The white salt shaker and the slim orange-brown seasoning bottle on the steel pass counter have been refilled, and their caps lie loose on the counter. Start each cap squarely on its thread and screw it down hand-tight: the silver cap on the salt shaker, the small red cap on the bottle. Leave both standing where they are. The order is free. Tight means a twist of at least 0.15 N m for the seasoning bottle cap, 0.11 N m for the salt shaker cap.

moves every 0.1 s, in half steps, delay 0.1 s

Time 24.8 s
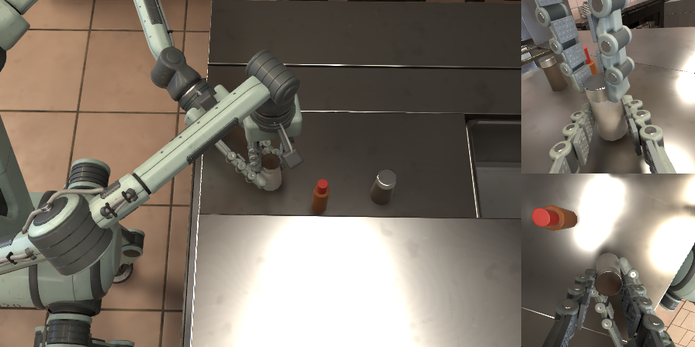C563 R503776393499600500401499484032e438725339 L501787394570529435432500427035e426759512

hold
hold
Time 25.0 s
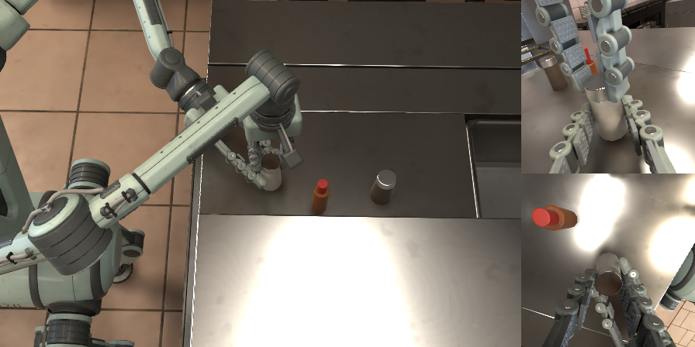C563 R503776393499600500401499484032e438725339 L501787394570529435432500426035e426759512

R500500500
hold
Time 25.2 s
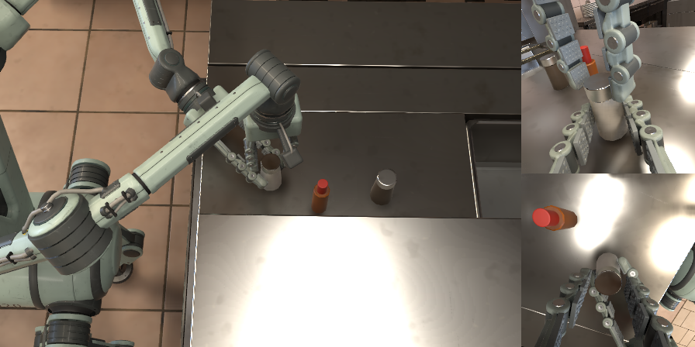C563 R503775393500600500401500484050e438725339 L502788394571530436433500426035e426759511

L500498500500502500500
R500488500
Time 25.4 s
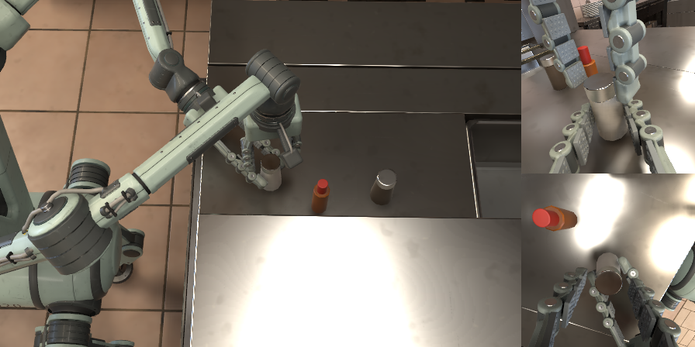C563 R503775393500600500401500485054e438725339 L501788394571530436433500426035e426759511

R500462500
R490444488
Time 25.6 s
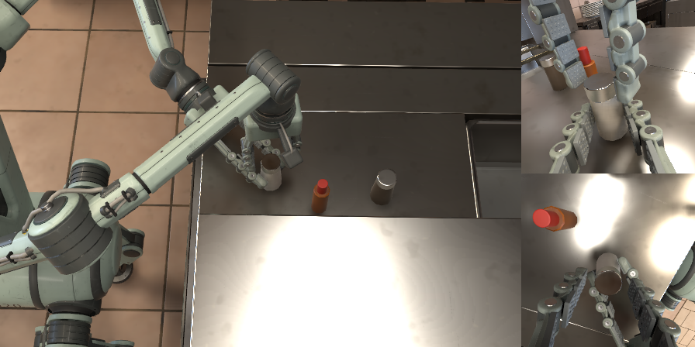C563 R503774393499600500401499485054e438725339 L502787394570530436432500426035e426759511

R474440462
R465446448 L515498503
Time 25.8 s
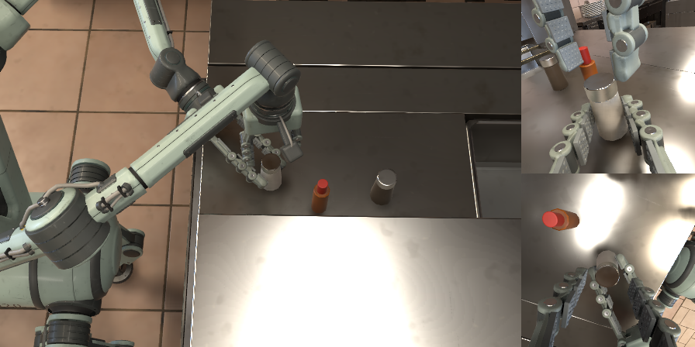C563 R503770392499600500401499485054e437723340 L502787394571530436433500426035e426759511

R468460452 L542496510500502500500e502484493
R478478467500500500500e476478468 L571494517500504500500e506472485
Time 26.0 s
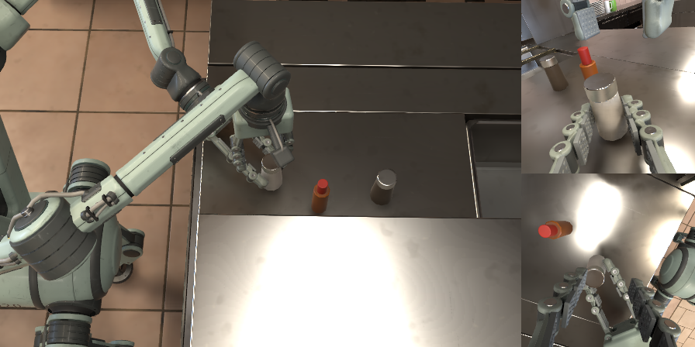C563 R499762386500600500401500485054e433719334 L503787394571530436432500426035e426759511

R490492485 L592490523500506500500e512462474
L603488524500506500500e518446462
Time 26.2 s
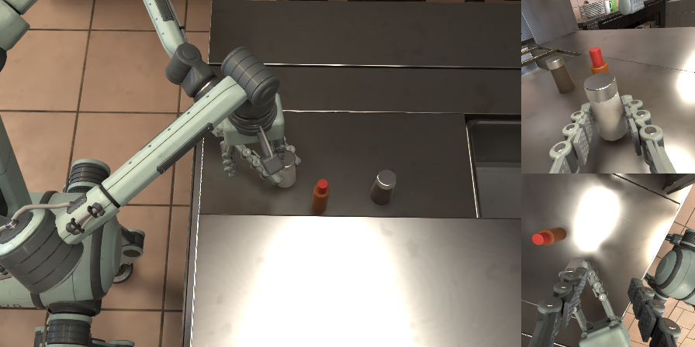C563 R496759382500600500401500485054e431717330 L510787396569530434431500427035e427756510

L607488526500504500500
R500502500 L607486526500504500500
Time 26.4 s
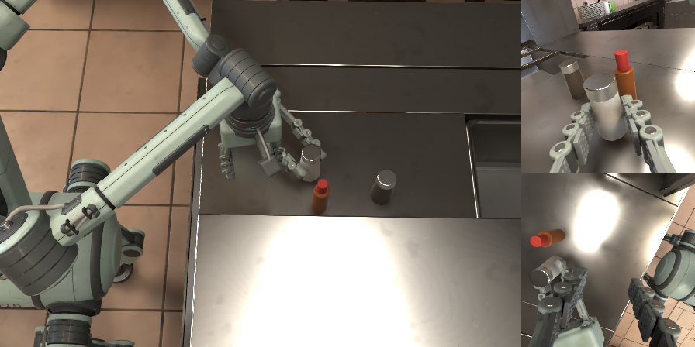C563 R496759381500600500401500485054e430716330 L522786398567530432429500430035e429750505

L608486527500504500500
L610486526502504499500e537460407
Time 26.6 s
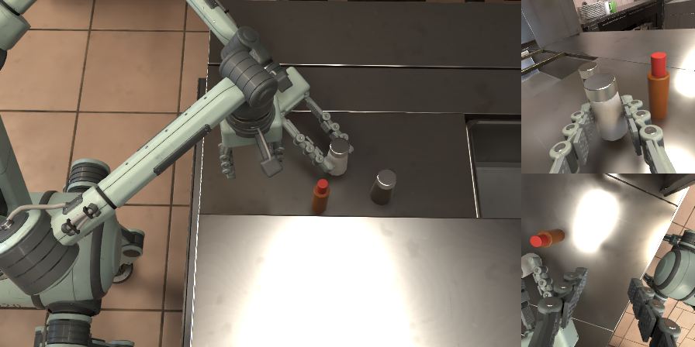C563 R496759381500600500401500485054e430716330 L531785400566530431428499431035e432742497

L609486522502504499500e548500414
L596500503500508500500e556532420
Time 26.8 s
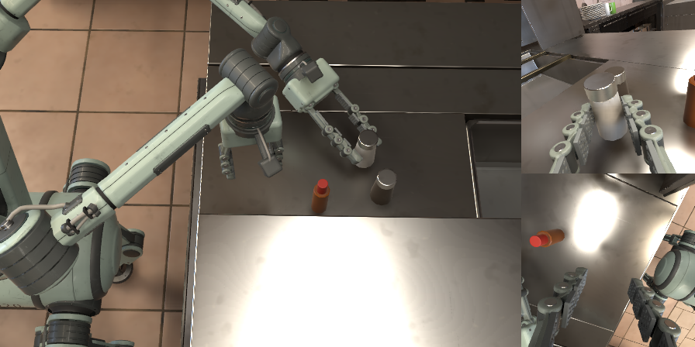C563 R496759381500600500401500485054e430716330 L543783403564529429426499433035e436736486

L576516476499516498500e561560421
L559528459499520498500e558584423
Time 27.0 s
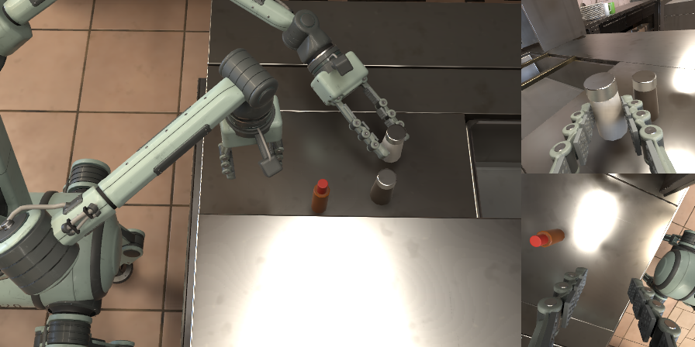C563 R496759381500600500401500485054e430716330 L554782405562530427424500435035e442739477

L539536462500516500500e544580440
L522536477500508500514
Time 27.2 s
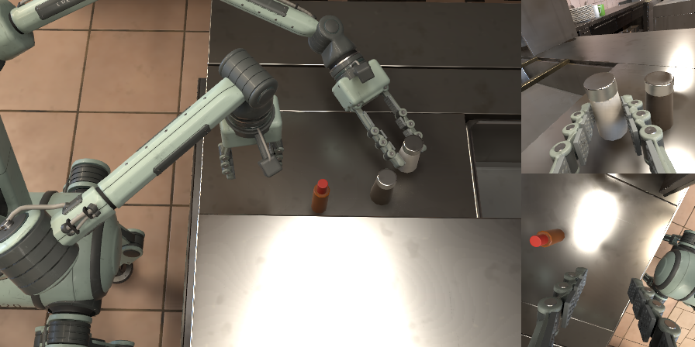C563 R496759381500600500401500485054e430716330 L563785400554530422418500443035e449748468

L508522488499504498513
hold
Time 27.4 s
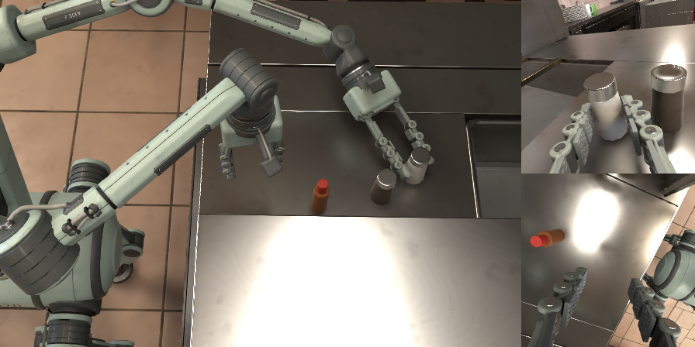C563 R496759381500600500401500485054e430716330 L566789398551530420416500446035e452755463

L500502500
hold
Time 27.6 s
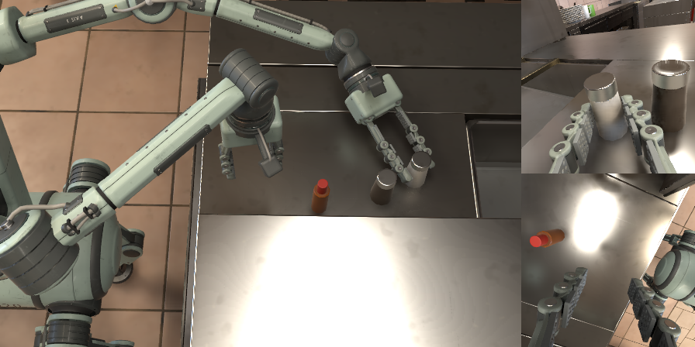C563 R496759381500600500401500485054e430716330 L566790397551530419415500447038e453756462

hold
hold
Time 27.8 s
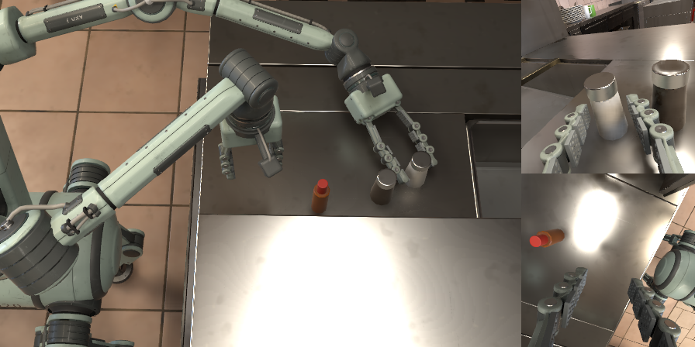C563 R496759381500600500401500485054e430716330 L566790397551529419415500447048e453756463

hold
L486488524
L470474548
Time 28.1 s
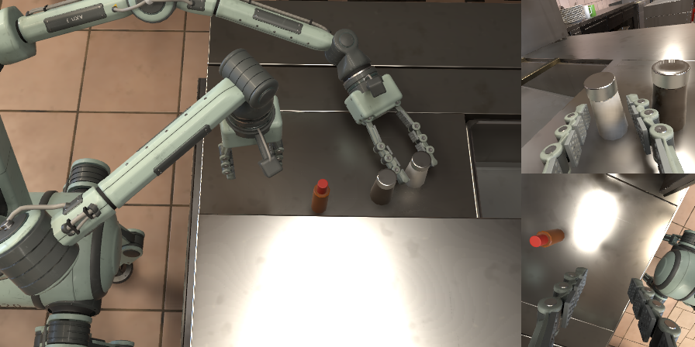C563 R496759381500600500401500485054e430716330 L566790397551529419415500447048e453756463

L458458569
L453452572
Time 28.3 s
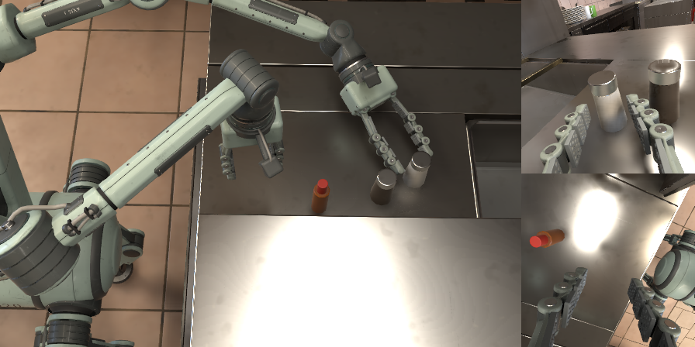C563 R496759381500600500401500485054e430716330 L563787402551529419416500446048e450751469

L460452567
L467460551
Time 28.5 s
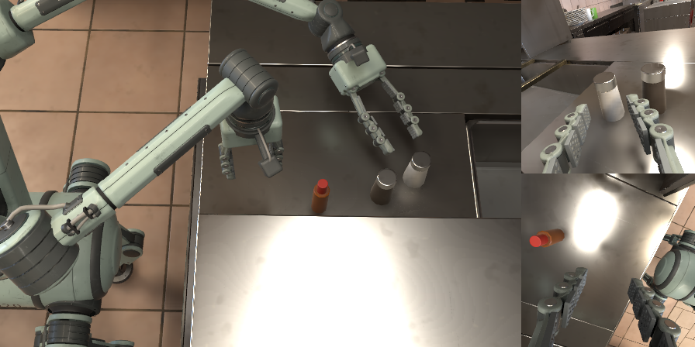C563 R496759381500600500401500485054e430716330 L558782410552529419416501446048e445745477

L482478528
hold
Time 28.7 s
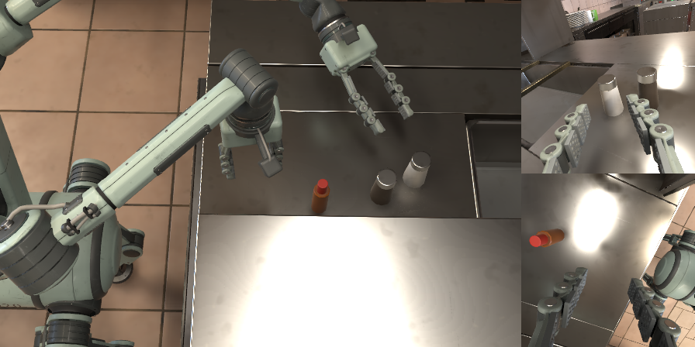C563 R496759381500600500401500485054e430716330 L554777416551529419416500446048e441741482

hold
L500500500
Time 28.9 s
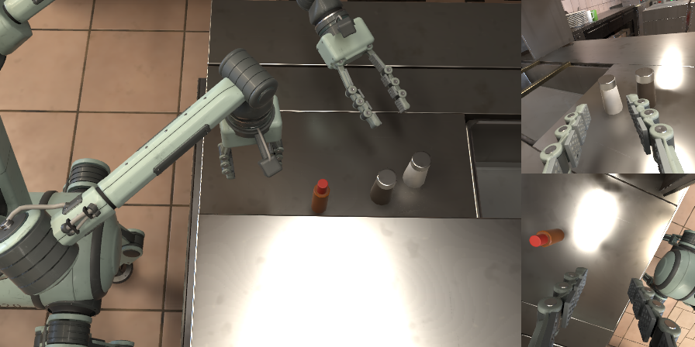C563 R496759381500600500401500485054e430716330 L553776417551529419416500447048e440740483

hold
hold
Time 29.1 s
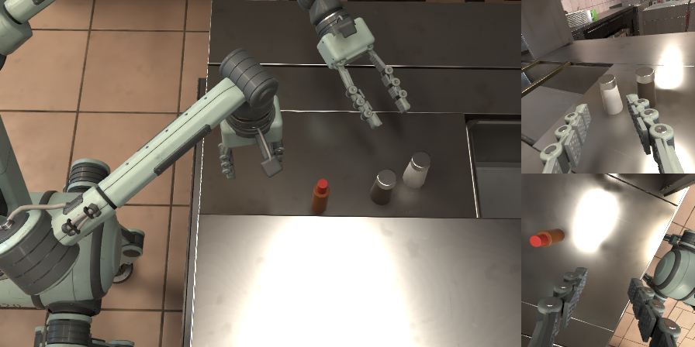C563 R496759381500600500401500485054e430716330 L553776417551530419415500447048e440740483

hold
hold
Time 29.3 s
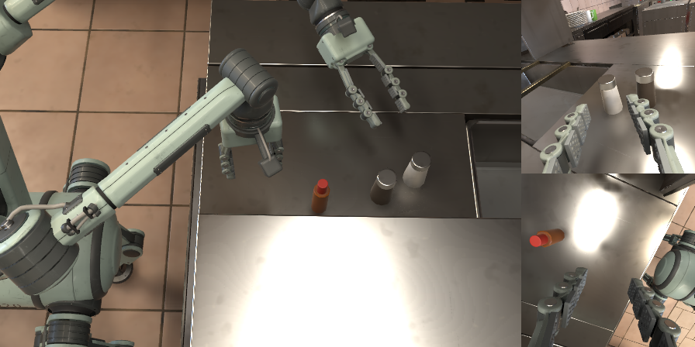C563 R496759381500600500401500485054e430716330 L553776417551530419415500447048e440740483

hold
hold
